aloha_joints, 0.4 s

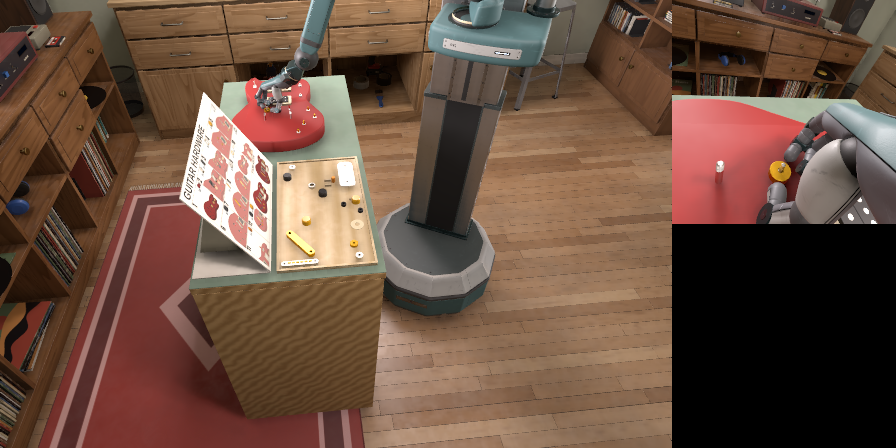R joints 74 70 90 -23 35, 260 -599 902, 38 -8 -92, -20 -98 0, 16, tips 16 25 106, 17 69 108, 7 43 74. Torso joints 844. Base. Camera 1381 177 1728, -63 -30 -72, -41 91 -2
[1.298, 1.220, 1.577, -0.398, 0.607, 0.17, 0.016, 0.025, 0.106, 0.017, 0.069, 0.108, 0.007, 0.043, 0.074, 0.844, 0.000, 0.000, 0.000]

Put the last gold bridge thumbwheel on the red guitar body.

[1.272, 1.124, 1.669, -0.389, 0.589, 0.18, 0.017, 0.024, 0.106, 0.017, 0.069, 0.108, 0.007, 0.043, 0.074, 0.844, 0.000, 0.000, 0.000]
